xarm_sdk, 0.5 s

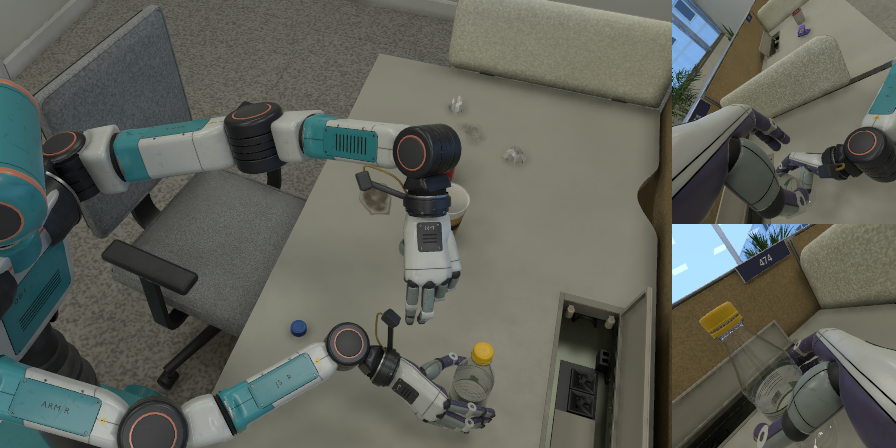R 833 99 104, 76 55 -33, 59 -81 0, 84, tips 15 0 122, 21 99 120, 4 98 123, -12 99 120, -28 97 101. L 709 110 289, 0 0 -100, -38 93 0, 58, tips 15 -11 122, 24 -84 123, 6 -84 123, -9 -32 78, -18 -32 70. Camera 772 -474 1106, -20 63 -75, 95 31 1
right.set_servo_cartesian([832.6, 98.6, 104.0, 179.5, -70.5, 36.5])
right.set_gripper_position(766)
right.move_thumb(15.1, -0.4, 122.1)
right.move_index(21.2, 98.7, 120.5)
right.move_middle(4.0, 98.3, 122.9)
right.move_ring(-12.4, 99.0, 119.7)
right.move_little(-28.4, 97.1, 100.8)
left.set_servo_cartesian([709.3, 110.3, 289.0, 180.0, -0.2, -157.9])
left.set_gripper_position(528)
left.move_thumb(14.9, -11.1, 122.2)
left.move_index(23.5, -83.8, 123.1)
left.move_middle(6.0, -84.0, 122.8)
left.move_ring(-8.9, -31.5, 78.3)
left.move_little(-18.5, -32.3, 70.3)

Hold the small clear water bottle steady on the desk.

right.set_servo_cartesian([838.0, 102.9, 101.6, 179.7, -70.4, 36.3])
right.set_gripper_position(787)
right.move_thumb(15.1, -2.9, 122.1)
right.move_index(21.2, 98.0, 120.5)
right.move_middle(4.0, 98.2, 122.9)
right.move_ring(-12.5, 99.0, 119.6)
right.move_little(-28.4, 97.2, 101.2)
left.set_servo_cartesian([709.2, 110.3, 289.2, 180.0, -0.2, -157.9])
left.set_gripper_position(526)
left.move_thumb(14.9, -11.0, 122.2)
left.move_index(24.3, -83.9, 123.0)
left.move_middle(6.0, -84.2, 122.8)
left.move_ring(-9.0, -31.4, 77.7)
left.move_little(-18.2, -32.5, 71.1)
